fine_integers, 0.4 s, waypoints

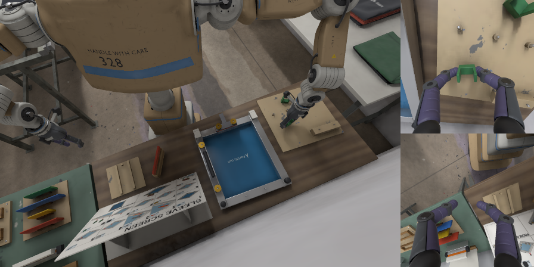R 263 -305 162, 0 0 -100, 15 99 0, 37, tips 0 -27 146, 0 26 146. L 167 572 39, 0 0 -100, -50 87 0, 27, tips 0 22 145, 0 -22 146. Base. Camera 554 224 836, -41 -5 -91, 3 100 -7
26292,-30484,16185,2407,31295,-17,3678,0,-2706,14596,0,2632,14638,16675,57220,3946,8070,-30338,-60,2708,0,2152,14541,0,-2215,14604,0,0,0

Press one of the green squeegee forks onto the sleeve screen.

26282,-30516,16177,2409,31396,14,3749,0,-2743,14619,0,2737,14631,23998,53317,5833,1676,-31364,-6,1240,0,480,13921,0,275,13614,34,-37,-7
